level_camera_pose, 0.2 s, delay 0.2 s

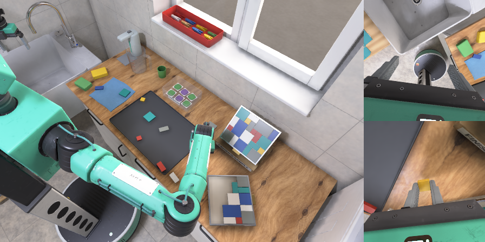R 89 1021 488, 0 100 0, 100 0 -7, 25. L -854 762 975, 0 100 0, 100 0 9, 110. Base. Camera 1065, 0 83 56, 100 0 0
R522755372500600500600500493025 L286690494500600500600500509110 B500500500

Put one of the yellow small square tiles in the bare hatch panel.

R539748360500600500600500496020 L287690494
